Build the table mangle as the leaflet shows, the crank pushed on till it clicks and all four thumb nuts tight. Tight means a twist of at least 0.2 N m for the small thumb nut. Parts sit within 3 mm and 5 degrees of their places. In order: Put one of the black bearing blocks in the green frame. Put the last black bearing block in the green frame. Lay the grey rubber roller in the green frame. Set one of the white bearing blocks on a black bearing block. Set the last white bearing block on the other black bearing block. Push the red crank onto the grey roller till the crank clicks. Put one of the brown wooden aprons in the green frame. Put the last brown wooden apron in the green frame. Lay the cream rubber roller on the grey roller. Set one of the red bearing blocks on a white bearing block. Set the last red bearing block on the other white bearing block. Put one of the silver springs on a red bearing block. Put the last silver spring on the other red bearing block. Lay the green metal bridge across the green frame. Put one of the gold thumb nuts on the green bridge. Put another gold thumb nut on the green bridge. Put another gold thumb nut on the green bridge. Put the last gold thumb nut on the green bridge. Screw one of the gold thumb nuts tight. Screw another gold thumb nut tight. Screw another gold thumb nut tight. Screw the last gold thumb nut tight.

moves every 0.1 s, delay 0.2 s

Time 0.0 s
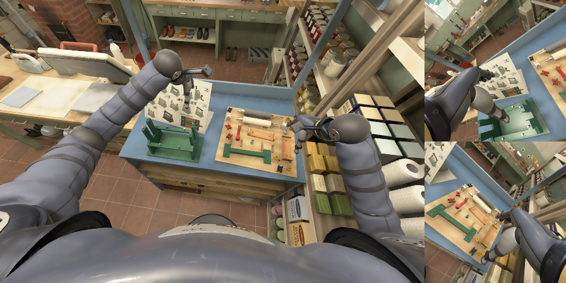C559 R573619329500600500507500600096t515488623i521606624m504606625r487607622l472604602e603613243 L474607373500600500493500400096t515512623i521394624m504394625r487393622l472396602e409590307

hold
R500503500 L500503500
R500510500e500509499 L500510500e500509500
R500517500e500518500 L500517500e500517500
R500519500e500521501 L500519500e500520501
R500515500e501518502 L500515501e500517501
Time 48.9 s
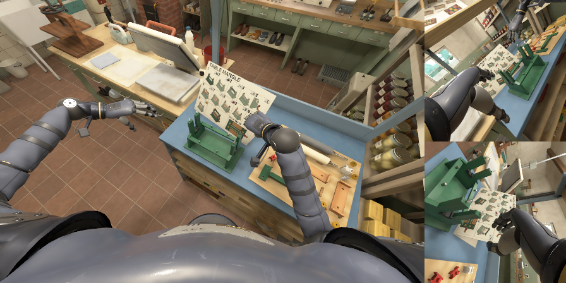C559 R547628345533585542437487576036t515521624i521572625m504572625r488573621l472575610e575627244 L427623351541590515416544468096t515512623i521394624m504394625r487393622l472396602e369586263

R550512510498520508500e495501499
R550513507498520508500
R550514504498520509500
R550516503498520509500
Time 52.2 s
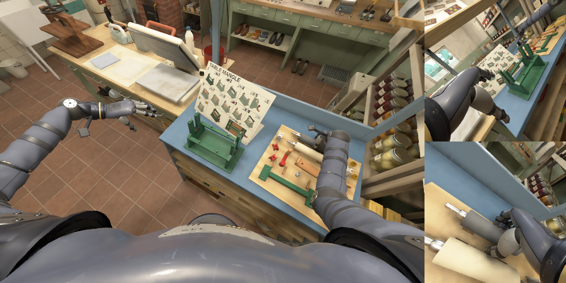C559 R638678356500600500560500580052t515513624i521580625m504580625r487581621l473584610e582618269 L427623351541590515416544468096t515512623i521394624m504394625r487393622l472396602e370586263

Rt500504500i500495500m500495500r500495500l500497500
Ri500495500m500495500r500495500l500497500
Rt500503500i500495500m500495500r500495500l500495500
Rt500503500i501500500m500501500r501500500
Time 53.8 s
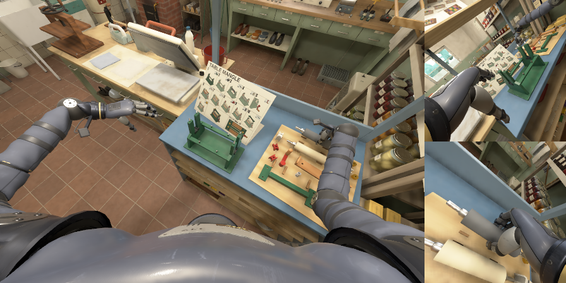C559 R638666356500600500560500580035t517522624i521572625m504572625r488572621l472568610e583618267 L427623351541590515416544468096t515512623i521394624m504394625r487393622l472396602e369586263

hold
Rt500535487
hold
R500497500
hold
R499497499
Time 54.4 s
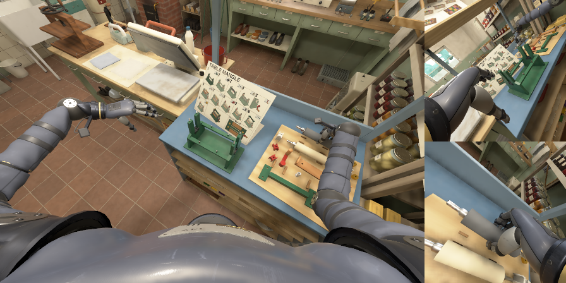C559 R638666356500600500560500580035t517522624i521572625m504572625r488572621l472568610e583618267 L427623351541590515416544468096t515512623i521394624m504394625r487393622l472396602e369586262

R499497499
hold
hold
hold
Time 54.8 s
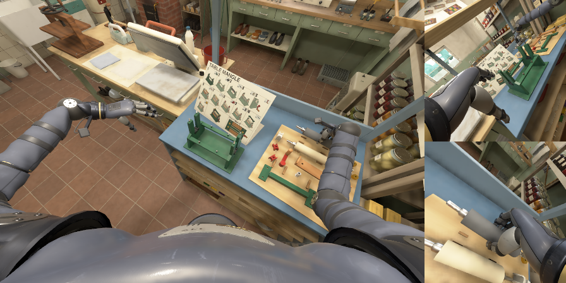C559 R638666356500600500560500580035t517522624i521572625m504572625r488572621l472568610e582618267 L427623351541590515416544468096t515512623i521394624m504394625r487393622l472396602e369586263

Re514498492
Re526495485
Re528492485
Re527489487
Rt499535487i500480495e527487489
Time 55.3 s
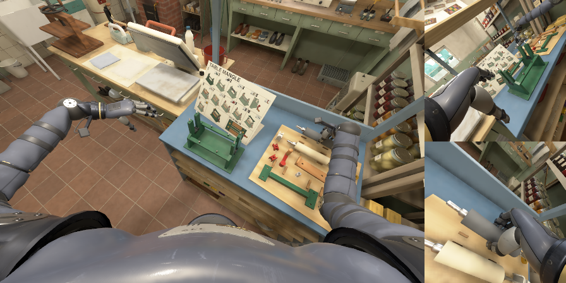C559 R638665356500600500560500580035t516522624i521572625m504572625r488572621l472568610e591616262 L427623351541590515416544468096t515512623i521394624m504394625r487393622l472396602e369586262

Re526486491
Re525484493
Re524482495
Re523481497
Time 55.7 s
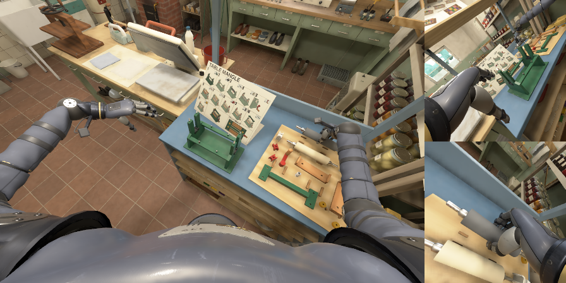C559 R638666356500600500560500580035t516522624i521572625m504572625r488572622l472568610e602610258 L427623351541590515416544468096t515512623i521394624m504394625r487393622l472396602e369586262

Re522480498
Re520480500
Re518479501
Re515482502
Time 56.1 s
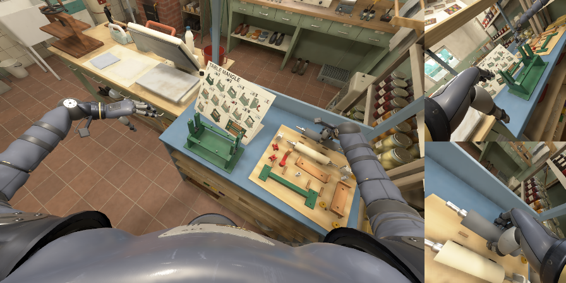C559 R637666356500600500560500580035t516522624i521572625m504572625r488572622l472568610e611601257 L427623351541590515416544468096t515512623i521394624m504394625r487393622l472396602e369586263

hold
hold
hold
hold
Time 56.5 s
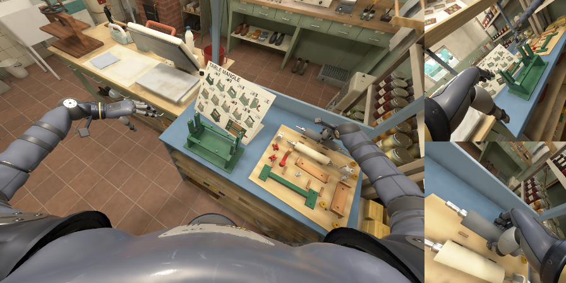C559 R637665356500600500560500580035t516522624i521572625m504572625r488572622l472568610e615597258 L427623351541590515416544468096t515512623i521394624m504394625r487393622l472396602e369586262

R486490496
R471482493501500499500
R461476491
R455474489501499499500
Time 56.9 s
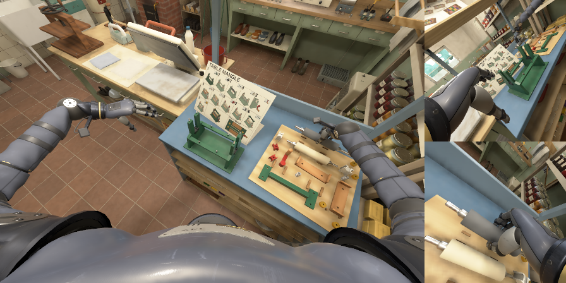C559 R631662354501600500560499580035t515522624i521572625m504572625r488572622l472568610e616597254 L427623351541590515416544468096t515512623i521394624m504394625r487393622l472396602e369586262

R454472489502499499500e504498490
R454473489e503498494
R453473489501499500500
R453473490501499499500r500495499l501499499
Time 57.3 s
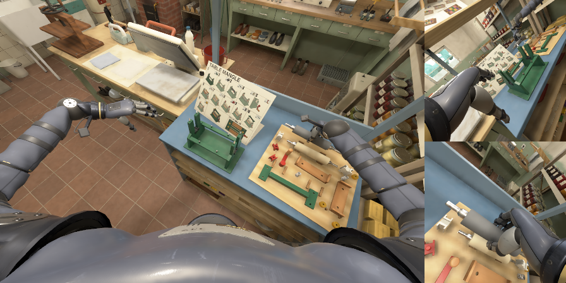C559 R612651350502600503559496580035t515522624i521572625m504572625r488572622l472568610e618597250 L427623351541590515416544468096t515512623i521394624m504394625r487393622l472396602e369586263

R452474491501499499500
R451475492501499499500
R450476493501499499500
R450477493501499499500
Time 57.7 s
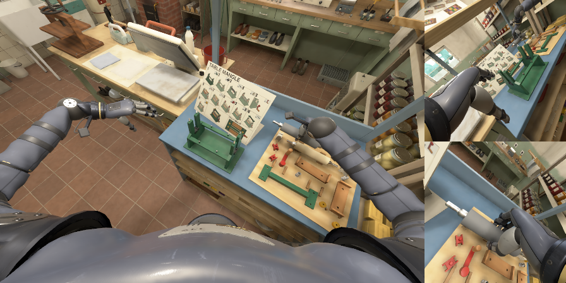C559 R591640346504600505558493581035t515522624i521572625m504572625r487572622l473568609e614600252 L427623351541590515416544468096t515512623i521394624m504394625r487393622l472396602e369586263

R450479495502499499500e480512521
R449480496e476512525
R449481497501499499500e471513527
R448483498502499499500e467513528
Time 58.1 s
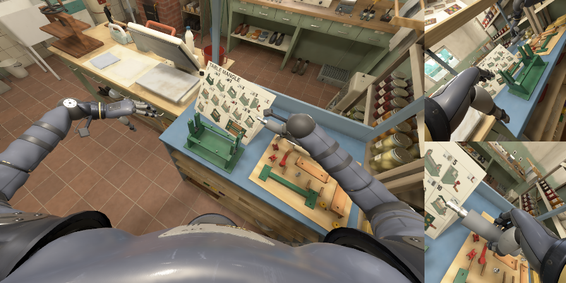C559 R569632344505600508557490581035t515522624i521572625m504572625r487572622l473568609e605606261 L427623351541590515416544468096t515512623i521394624m504394625r487393622l472396602e369586263

R448484500502499499500e464511529
R448486502502499499500e461508529
R447488503502499499500e459505528
R447490504501499499500e458503527
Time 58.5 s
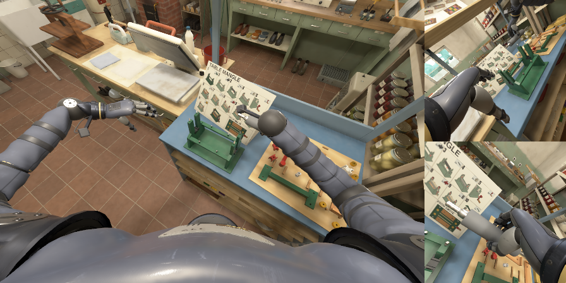C559 R547625345507599511556487582035t515522624i521572625m504572625r487572622l473568609e590611274 L427623351541590515416544468096t515512623i521394624m504394625r487393622l472396602e369586262

R448492506502499499500l499499500e457501525
R448494508502499499500e457499522
R447496509502498499500e456496520
R448498510502499498500e456494517
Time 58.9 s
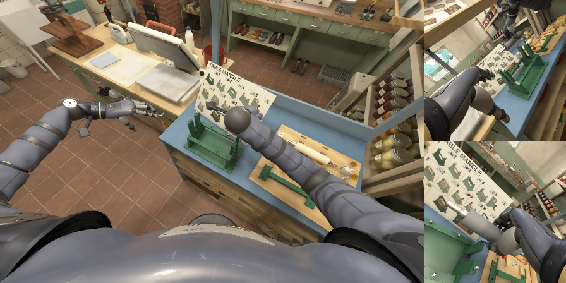C559 R523622348509599514555483582035t515522624i521572625m504572625r487572622l472568609e570611285 L427623351541590515416544468096t515512623i521394624m504394625r487393622l472396602e369586262

R451501510502499499500e458493513
R456504510502499499500
R473512505
R490518501501499500500
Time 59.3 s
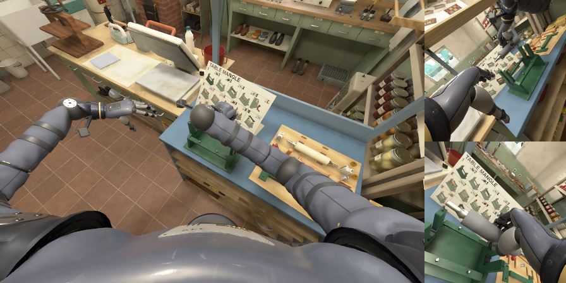C559 R502624353511598517553480582035t515522624i521572625m504572625r487572622l472568609e552609291 L427623351541590515416544468096t515512623i521394624m504394625r487393622l472396602e370586262

R500521499
R503517499
R502509499
hold
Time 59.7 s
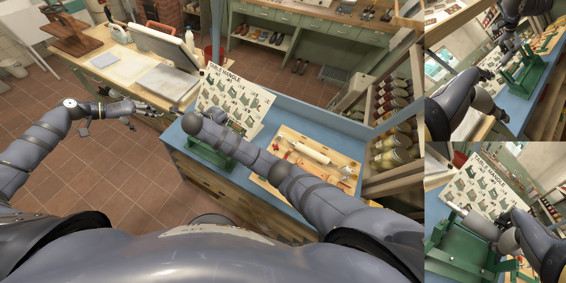C559 R499633353512598517552479583035t515522624i521572625m504572625r487572622l472568609e550611288 L427623351541590515416544468096t515512623i521394624m504394625r487393622l472396602e369586263

R499499499
hold
hold
hold
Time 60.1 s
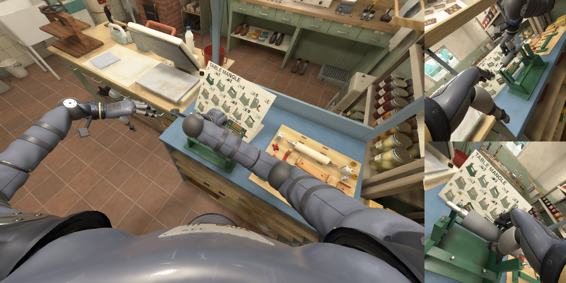C559 R499633353511598517552479583035t515522624i521572625m504572625r487572622l472568609e551612288 L427623351541590515416544468096t515512623i521394624m504394625r487393622l472396602e370586262

hold
R501498499
hold
hold
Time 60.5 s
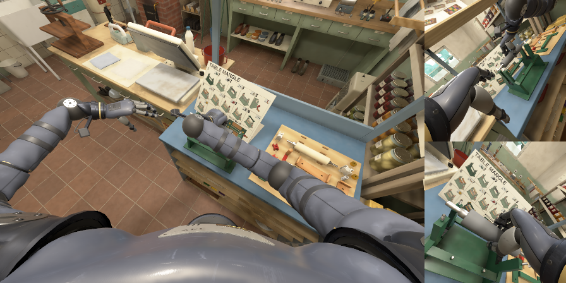C559 R499633353511598517552479583035t515522624i521572625m504572625r487572622l472568609e551612288 L427623351541590515416544468096t515512623i521394624m504394625r487393622l472396602e369586262

hold
R500504499499500498500
R499511499498499496500
R499519499t502536487
R499525500e501504495
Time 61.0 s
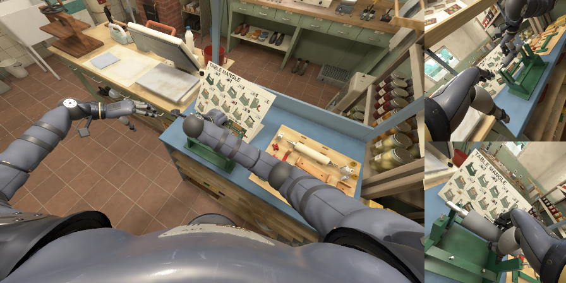C559 R499635353513598516552479583035t515522624i521572625m504572625r487572622l472568609e550612288 L427623351541590515416544468096t515512623i521394624m504394625r487393622l472396602e369586263

R500528499e501505495
R501527499e500505494
R501525499e499505493
R500522499e498504494
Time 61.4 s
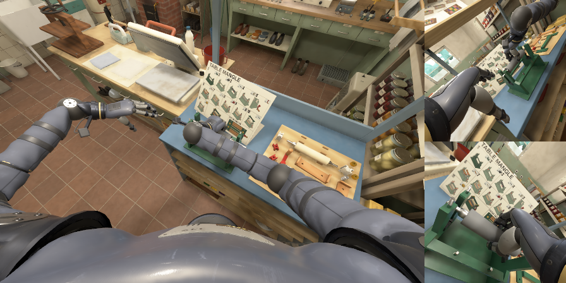C559 R499647353515598516551479583035t515522624i521572625m504572625r487572622l472568609e550614285 L427623351541590515416544468096t515512623i521394624m504394625r487393622l472396602e370586262

R499516499e498503497
R499510499
R500506499
R501505499
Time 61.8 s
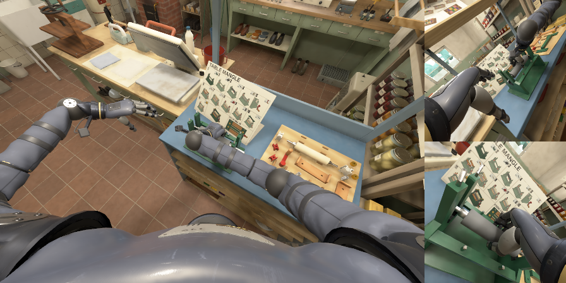C559 R499657353515598516551479583035t515522624i521572625m504572625r487572622l472568609e549615283 L427623351541590515416544468096t515512623i521394624m504394625r487393622l472396602e370586262

hold
R500499500
hold
hold
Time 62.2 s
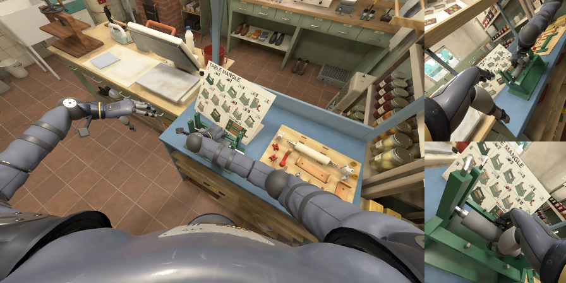C559 R499659353515598516551479583035t515522624i521572625m504572625r487572622l472568609e549616282 L427623351541590515416544468096t515512623i521394624m504394625r487393622l472396602e369586262

hold
Rl501500501
R499498499
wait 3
R500499500t500519495i499490498m501494498r500497499
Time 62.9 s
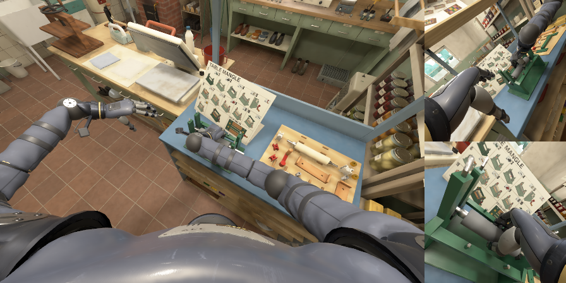C559 R499659353515598516551479583035t515522624i521572625m504572625r487572622l473568610e549616282 L427623351541590515416544468096t515512623i521394624m504394625r487393622l472396602e370586262

R500498500t501500500i500499500m500499500r500499500
Rt500499500i500502500m500502500r500502500l500502500
R500496499t500498500i500503500m500503500r500503500l500504500
R500489499t500498500i500504500m500504500r500505500l500505500
R500480499t500493500i500507500m500507500r500508500l500512500
R501467500t500492500i500507500m500507500r500507500l500511500
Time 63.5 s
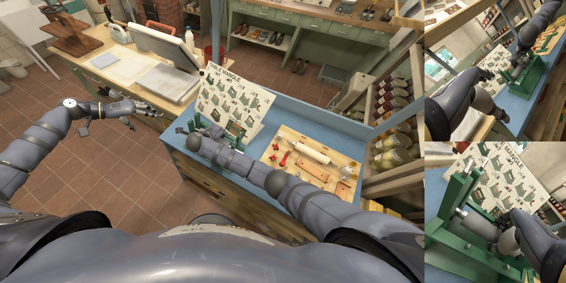C559 R499658353515598516551479583041t515518624i521575626m504575625r487574622l473570610e549615283 L427623351541590515416544468096t515512623i521394624m504394625r487393622l472396602e369586263

R501456500t500495500i500505500m500505500l500510499e504490512
R505451498499497499500e509488514
R511452495498492498500e517490513
R522461491496484497500
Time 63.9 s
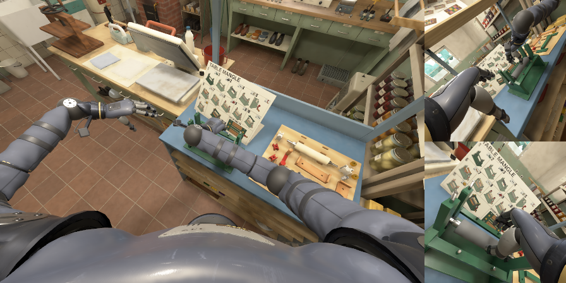C559 R499642353514598516550479584055t515511625i521581626m504582626r487582622l473583609e552612287 L427623351541590515416544468096t515512623i521394624m504394625r487393622l472396602e370586263

R534471488495477496500
R542481488495473496500t500501500
R545488490495472496500e568487488
R548496495494472495500
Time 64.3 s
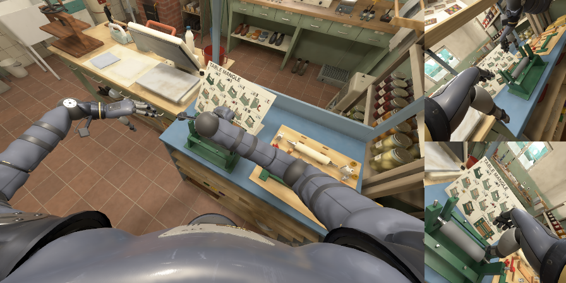C559 R511626349515598515524482595055t515511625i521582626m504582625r487582622l473584609e572609288 L427623351541590515416544468096t515512623i521394624m504394625r487393622l472396602e370586263

R550503500494472495500
R551510504495474496500
R551515507496477497500
R550519510496479497500
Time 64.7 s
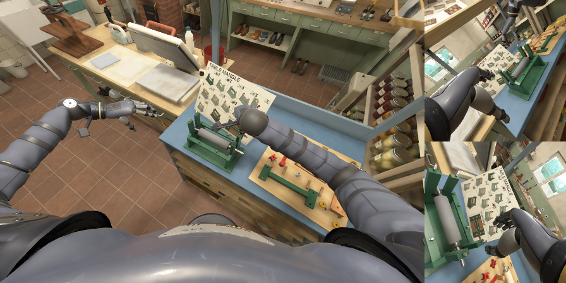C559 R532625347516598514480490597054t515512625i521582626m504582625r487582622l473584609e601600278 L427623351541590515416544468096t515512623i521394624m504394625r487393622l472396602e369586263

R549522513496480498500
R547524516497483498500
R546526517497485498500
R544528517497486498500
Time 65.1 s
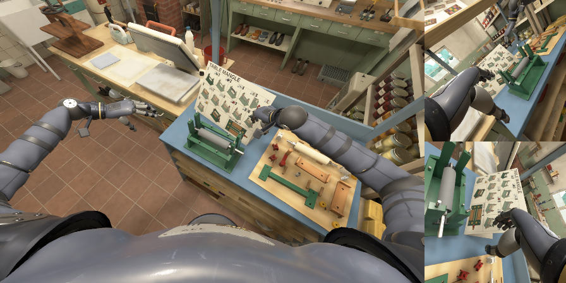C559 R554634352517598513450497587054t515512625i521582626m504582625r487582622l473584609e616589268 L427623351541590515416544468096t515512623i521394624m504394625r487393622l472396602e369586263

R544528518498486498500
R544528518498486498500
R543528517498486498500
R541529517498486498500
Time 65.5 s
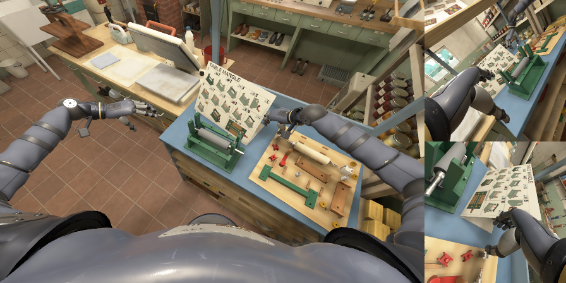C559 R573646359517598513432502574054t515512625i521582626m504582625r487582622l473584609e619585268 L427623351541590515416544468096t515512623i521394624m504394625r487393622l472396602e370586263

R538528516498487498500
R524525510499492498500
R510522504
R502513500500499499500
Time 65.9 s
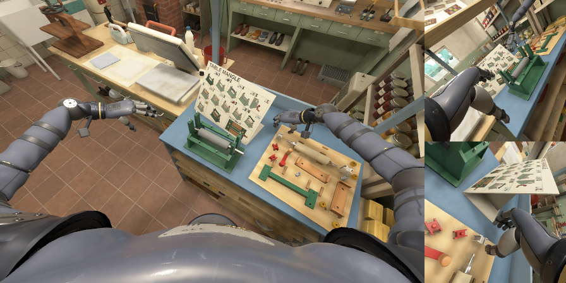C559 R591658366517598513420506559054t515512625i521582626m504582625r487582622l473584609e614588274 L427623351541590515416544468096t515512623i521394624m504394625r487393622l472396602e369586263

R500503499
hold
hold
hold
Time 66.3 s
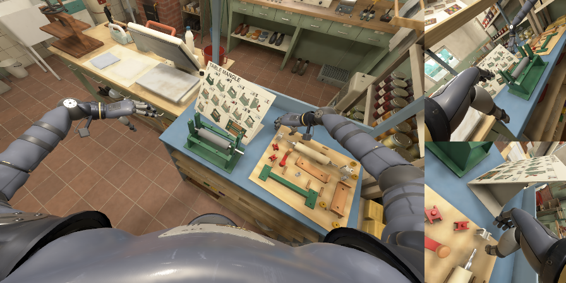C559 R592663367517598513419507558054t515512625i521582626m504582625r487582622l473584609e612589275 L427623351541590515416544468096t515512623i521394624m504394625r487393622l472396602e370586263

hold
R500500500
hold
R500500501
hold
R500500500
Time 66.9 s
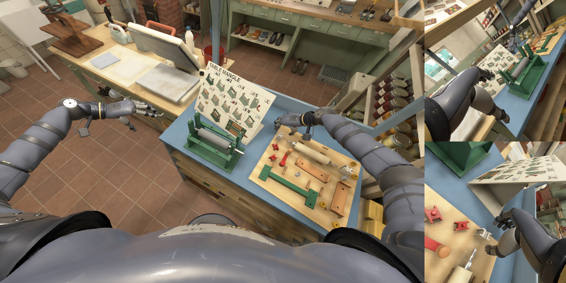C559 R592663367518598513419507558054t515512625i521582626m504582625r487582622l473584609e612590275 L427623351541590515416544468096t515512623i521394624m504394625r487393622l472396602e370586263

hold
R500504500501499500500t500505500i500495500m500495500r500495500l500494500
R499511501
R498517501500499500500i500495500m500495500r500495500
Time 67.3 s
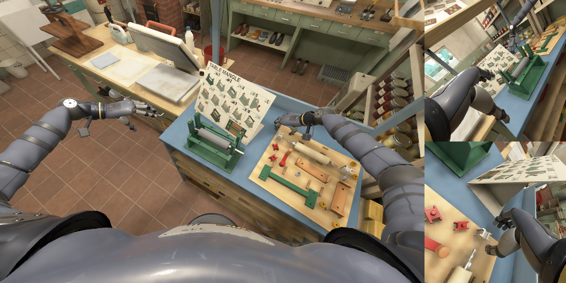C559 R592664367518598513418507557053t515513625i521581626m504581626r487581622l473583609e612590275 L427623351541590515416544468096t515512623i521394624m504394625r487393622l472396602e370586263

R499521501500499500500t500503500m500499500
R500520501t500508499i500496499m500498499
R500515500t500502500i500498500m500499500
R500508500t500499500i500499500
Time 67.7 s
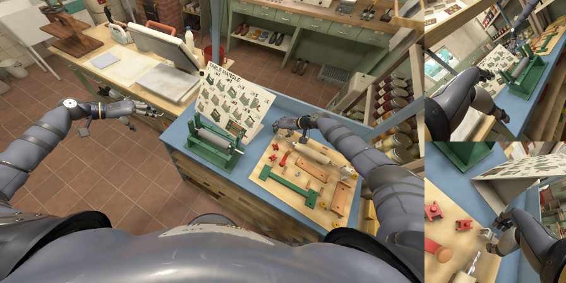C559 R591672368517598514418507556042t515519624i521576625m504577625r487576622l473578609e607594277 L427623351541590515416544468096t515512623i521394624m504394625r487393622l472396602e370586263

Ri500501500
hold
hold
hold
Rt500505500i500496500m500495500r500495500l500494500
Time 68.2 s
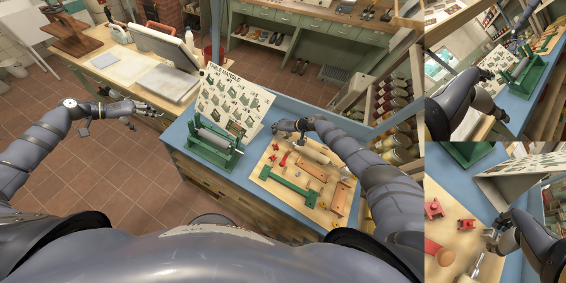C559 R591674368517597514418507556042t515518624i521575625m504576625r487576622l473578609e606595277 L427623351541590515416544468096t515512623i521394624m504394625r487393622l472396602e370586263

R500500499
Rt500505500i500496500m500495500r500495500
R500500500t500504500i500496500m500495500r500495500l500495500
Rt500504500i500496500m500495500r500495500l500495500
Rt500504500i500496500m500495500r500495500l500495500
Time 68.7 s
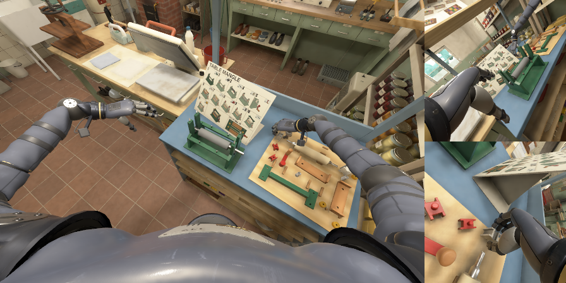C559 R591674368517597514418507557032t515523624i521570625m504570625r487570622l473572609e606595277 L427623351541590515416544468096t515512623i521394624m504394625r487393622l472396602e369586263

Rt500504500i500496500m500495500r500495500l500495500
Rt500505500i500496500m500495500r500495500l500496500
Rt500505500i500496500m500494500r500495500l500496500
Rt499500500i500496501m500499500r500495500l500496500
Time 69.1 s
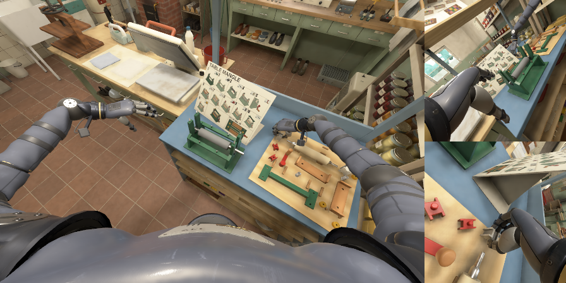C559 R591674368517597514418507556022t516528625i521565625m504564626r487564622l473565609e606595277 L427623351541590515416544468096t515512623i521394624m504394625r487393622l472396602e370586263

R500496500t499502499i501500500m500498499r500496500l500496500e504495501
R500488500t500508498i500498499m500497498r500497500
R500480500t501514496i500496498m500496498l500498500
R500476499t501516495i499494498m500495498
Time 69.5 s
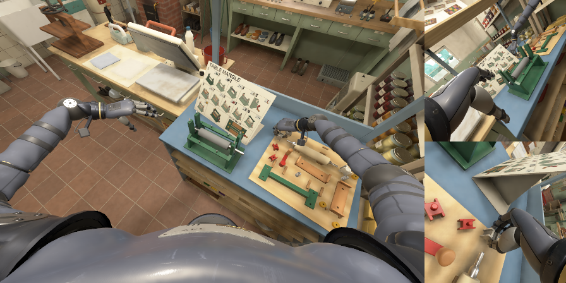C559 R591672368517597514418507557020t515528625i521564626m504563626r487559622l473561609e608593277 L427623351541590515416544468096t515512623i521394624m504394625r487393622l472396602e370586263

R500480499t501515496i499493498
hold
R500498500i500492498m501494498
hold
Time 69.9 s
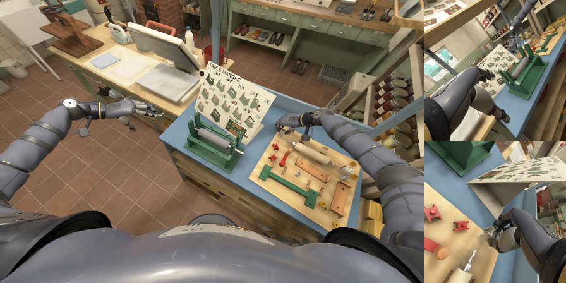C559 R591664368517597514418507556018t516531624i521564625m504563626r487558622l473560609e612590276 L427623351541590515416544468096t515512623i521394624m504394625r487393622l472396602e369586263

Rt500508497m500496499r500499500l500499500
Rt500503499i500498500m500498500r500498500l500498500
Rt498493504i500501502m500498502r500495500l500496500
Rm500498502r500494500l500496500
